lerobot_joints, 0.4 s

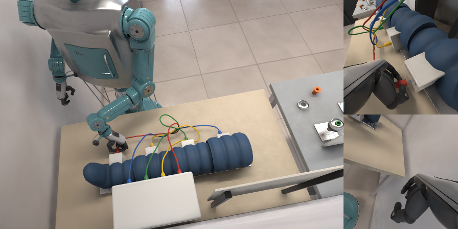R joints -42 21 -12 139 -10 -68 36, 184 -232 871, -17 3 -99, 97 -17 -17, 16, tips 17 25 106, 17 69 108, 7 44 74. L joints 16 -1 -38 83 -18 -101 159, 423 125 834, 49 -13 -86, 37 -86 34, 4, tips 17 -33 106, 18 -60 109, 7 -45 63. Torso joints 429. Base. Camera 665 547 1928, -41 -16 -90, -22 97 -7
{"right_j1.pos": -42.4, "right_j2.pos": 20.8, "right_j3.pos": -11.9, "right_j4.pos": 138.7, "right_j5.pos": -10.0, "right_j6.pos": -67.7, "right_j7.pos": 36.4, "right_grip.pos": 17, "right_thumb_x.pos": 16.7, "right_thumb_y.pos": 25.2, "right_thumb_z.pos": 106.5, "right_index_x.pos": 17.1, "right_index_y.pos": 69.0, "right_index_z.pos": 107.9, "right_middle_x.pos": 6.6, "right_middle_y.pos": 43.7, "right_middle_z.pos": 73.9, "left_j1.pos": 16.5, "left_j2.pos": -0.7, "left_j3.pos": -37.6, "left_j4.pos": 82.7, "left_j5.pos": -18.3, "left_j6.pos": -100.6, "left_j7.pos": 159.0, "left_grip.pos": 4, "left_thumb_x.pos": 17.0, "left_thumb_y.pos": -33.0, "left_thumb_z.pos": 106.2, "left_index_x.pos": 18.0, "left_index_y.pos": -59.5, "left_index_z.pos": 108.6, "left_middle_x.pos": 6.8, "left_middle_y.pos": -44.9, "left_middle_z.pos": 62.9, "t1.pos": 428.9, "forward.pos": 0.0, "left.pos": 0.0, "turn_left.pos": 0.0}

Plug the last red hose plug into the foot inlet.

{"right_j1.pos": -42.3, "right_j2.pos": 20.8, "right_j3.pos": -11.9, "right_j4.pos": 138.6, "right_j5.pos": -10.0, "right_j6.pos": -67.7, "right_j7.pos": 36.4, "right_grip.pos": 17, "right_thumb_x.pos": 16.2, "right_thumb_y.pos": 24.8, "right_thumb_z.pos": 106.3, "right_index_x.pos": 17.1, "right_index_y.pos": 68.9, "right_index_z.pos": 107.9, "right_middle_x.pos": 6.6, "right_middle_y.pos": 43.7, "right_middle_z.pos": 74.0, "left_j1.pos": 16.3, "left_j2.pos": -0.8, "left_j3.pos": -37.6, "left_j4.pos": 82.8, "left_j5.pos": -18.5, "left_j6.pos": -100.7, "left_j7.pos": 159.1, "left_grip.pos": 0, "left_thumb_x.pos": 19.2, "left_thumb_y.pos": -41.9, "left_thumb_z.pos": 101.9, "left_index_x.pos": 20.1, "left_index_y.pos": -48.1, "left_index_z.pos": 102.3, "left_middle_x.pos": 6.8, "left_middle_y.pos": -45.0, "left_middle_z.pos": 62.8, "t1.pos": 428.9, "forward.pos": 0.1, "left.pos": 0.0, "turn_left.pos": 0.0}
